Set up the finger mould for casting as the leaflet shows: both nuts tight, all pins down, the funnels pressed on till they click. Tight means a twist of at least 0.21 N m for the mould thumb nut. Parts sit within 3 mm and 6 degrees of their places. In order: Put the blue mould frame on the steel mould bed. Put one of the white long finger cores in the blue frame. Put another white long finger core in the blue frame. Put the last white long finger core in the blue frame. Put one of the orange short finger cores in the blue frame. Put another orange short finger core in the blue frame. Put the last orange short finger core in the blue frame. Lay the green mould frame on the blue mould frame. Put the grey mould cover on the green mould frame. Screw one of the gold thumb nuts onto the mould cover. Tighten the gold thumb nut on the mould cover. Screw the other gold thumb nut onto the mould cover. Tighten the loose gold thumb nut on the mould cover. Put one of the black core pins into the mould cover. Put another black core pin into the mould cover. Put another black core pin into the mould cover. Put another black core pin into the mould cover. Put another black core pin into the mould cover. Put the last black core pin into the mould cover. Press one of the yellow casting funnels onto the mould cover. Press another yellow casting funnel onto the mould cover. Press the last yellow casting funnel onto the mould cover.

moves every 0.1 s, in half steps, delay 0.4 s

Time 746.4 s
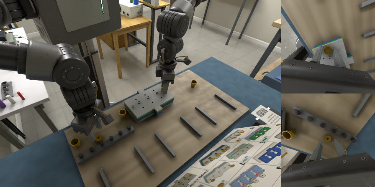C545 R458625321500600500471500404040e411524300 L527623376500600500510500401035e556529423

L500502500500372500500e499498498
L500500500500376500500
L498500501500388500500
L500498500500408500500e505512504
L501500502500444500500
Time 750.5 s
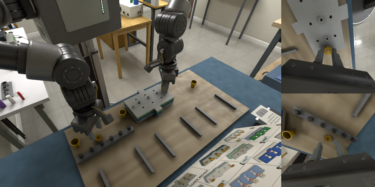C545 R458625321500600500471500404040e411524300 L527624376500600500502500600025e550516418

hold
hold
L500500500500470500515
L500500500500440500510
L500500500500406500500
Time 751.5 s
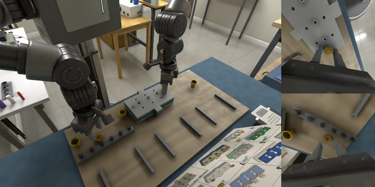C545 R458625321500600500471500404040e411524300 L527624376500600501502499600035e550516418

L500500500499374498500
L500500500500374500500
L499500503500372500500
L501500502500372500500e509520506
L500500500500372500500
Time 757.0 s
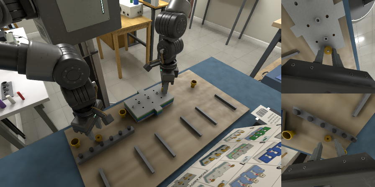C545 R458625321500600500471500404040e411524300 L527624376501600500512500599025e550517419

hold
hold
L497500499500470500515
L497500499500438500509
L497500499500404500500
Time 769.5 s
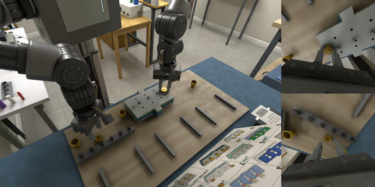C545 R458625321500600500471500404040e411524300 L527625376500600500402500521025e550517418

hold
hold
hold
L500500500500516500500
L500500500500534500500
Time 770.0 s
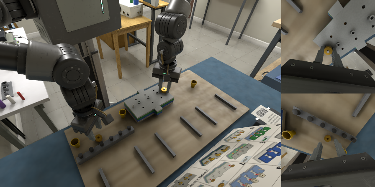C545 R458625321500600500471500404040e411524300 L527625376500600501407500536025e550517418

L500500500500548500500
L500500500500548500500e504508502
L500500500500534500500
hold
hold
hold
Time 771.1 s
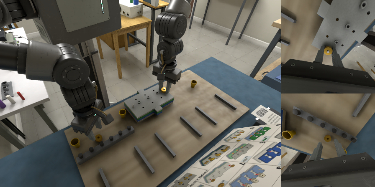C545 R458625321500600500471500404040e411524300 L527625376500600501421500561025e550518418

R500522500
R500512500
R498508501500500500460 L500500500500504500514
L500500500500504500510
hold
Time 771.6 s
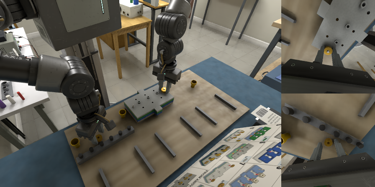C545 R459633321500600500471500404040e413530300 L527625376500600501421500561025e550518418

hold
hold
hold
R500498500
R500490500 L500494500
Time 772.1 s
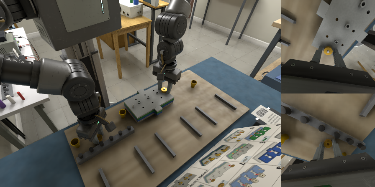C545 R459635321500600500471500404027e413531300 L527625376500600501422500562035e550518418

R501478502500498500500 L500486500
R508462509500484500500 L500476500
R518450517500464500500 L502470503500496500500
R532448530500438500500 L518468510500484500500
R543454540500416500500e551456525 L537470522500466500507
R549462545500404500500e558458530 L565478533500444500500
R551468546500400500500e560462534 L584486542500424500500
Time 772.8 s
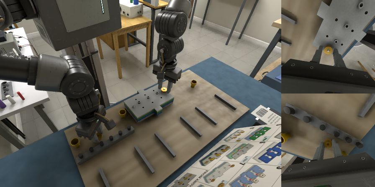C545 R459631321500600500474500403026e413529300 L527622375500600501422500563035e550516419

R550476547500402500500 L595496548500414500500
R549478545500402500500 L596502550500412500500
R546482545500402500500 L596508550500414500500
R547484546500402500500 L593514549500414500500
R547486546500402500500 L585520544501422497500
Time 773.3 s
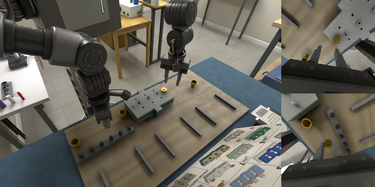C545 R469621330500600500539500408026e423519305 L537616381500600501406500533042e557513429

R549488545500400500500e557478547 L575526539501432497500
R549492545500402500500e551476546 L552526527501454497500
R547496542500406500500 L531522516500472500500
R537500538500418500500 L513516506500488500500
R528502527500438500500 L505510501500494500500
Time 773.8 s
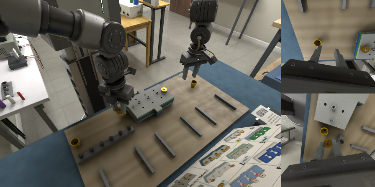C545 R480617341500600500594500466026e436514314 L560619393500600500407500463042e567518445

R517506516502462499500
R507510508502482499500 L497502499
R501510502
R501506502500498500500
R500502500
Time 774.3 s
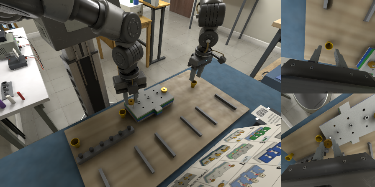C545 R490616351500600500593500536026e448510324 L568624397500600500419500442042e569523449

hold
hold
R500502500
R502504499
R502506499
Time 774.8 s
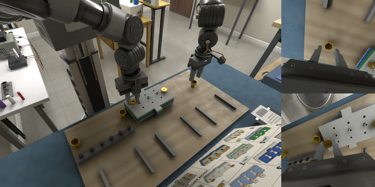C545 R492618352500600500590500544026e449512325 L567624397500600501419500442042e569523449

R500508500
R500508500
R500508500
R500508500
R500510500
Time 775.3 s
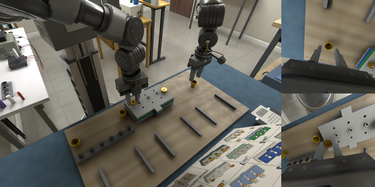C545 R492618351500600500590500544026e449512325 L567624397500600501419500442042e569523449

R500512500
R500512500
R498512501
hold
hold
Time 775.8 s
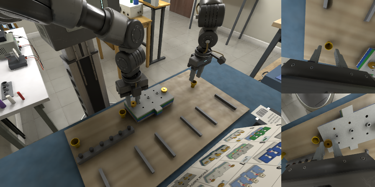C545 R492621352500600500590500544026e450514325 L567624397500600501419500442042e569523449

R500502500500528500500
R500502500500558500500
R500502500500592500500
R500502500500612500500
R500502500500626500500
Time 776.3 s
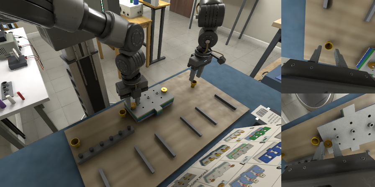C545 R492623351500600500590500544026e450515325 L567624397500600501419500442042e569523449

R500502500500628500500e497526490
R500502500500628500500
R500502500500628500500
R500502500500628500500
R500502500499626498500
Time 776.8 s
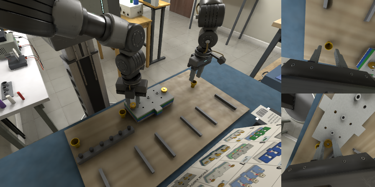C545 R492623351500600500596500473026e449520322 L567624397500600501419500442042e569523449

R500502500499628498500e495522491
R499502498500628500500
R499502498500628500500e499504498
R499502498500628500500e500504500
R499502498500628500500e500504500
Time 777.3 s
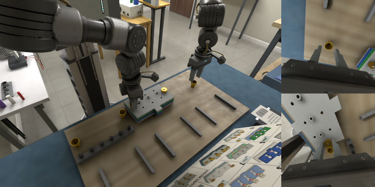C545 R491623351500600500526500403026e448526320 L567624397500600501419500442042e569523449

R499502498500628500500e501498502
R499502498500628500500
R499502498500626500500e500508500
R499502498500626500500e500500500
R499502498500626500500
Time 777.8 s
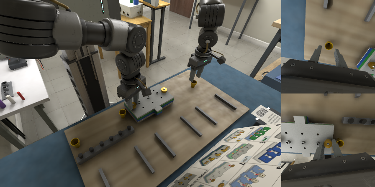C545 R492623352500600500429500430026e447528319 L567624397500600501419500442042e569523449

R498502501500628500500e501498502
R498502501500628500500e500498500
R500502500500626500500
R500502500500626500500e500498500
R500502500500626500500
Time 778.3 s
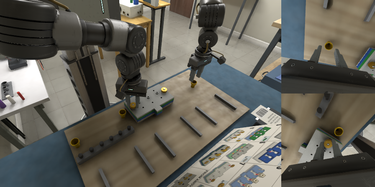C545 R492623351500600500404500527025e447529319 L567624397500600501419500442042e569523449

R500502500500624500500e499506498
R500502500500612500500
R500502500500592500500
R500502500500556500500
hold
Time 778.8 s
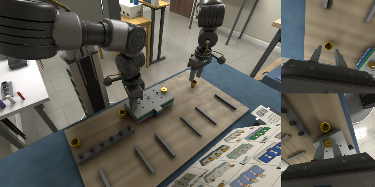C545 R492623351500600500475500597025e447529319 L567624397500600501419500442042e569523449

hold
hold
R500500500500500500500
hold
hold
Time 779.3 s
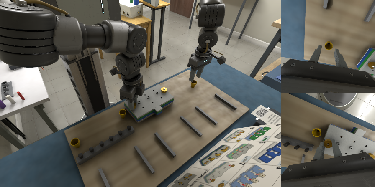C545 R492623352500600500538500593025e447532318 L567624397500600501419500442042e569523449

hold
R500500500500470500515e503472505
R500502500500440500510
R500502500500406500500e506464510
R500500500500388500500
R500500500500376500500
R498500501500374500500
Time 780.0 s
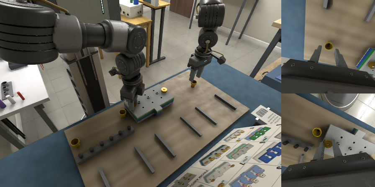C545 R492623351500600500527500596034e447530318 L567624397500600501419500442042e569523449

R500500500500372500500
R499498498500372500500
R500500500500372500500
R500500500500372500500
R500500500500372500500e509472515
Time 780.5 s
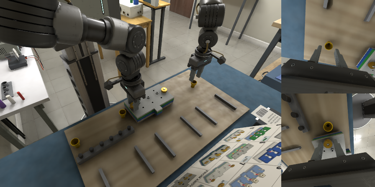C545 R492623352500600500438500578035e448524321 L567624397500600501419500442042e569523449

R500498500500374500500
R500498500500374500500
R498500501500374500500
R500500500500372500500e508474516
R500500500500372500500
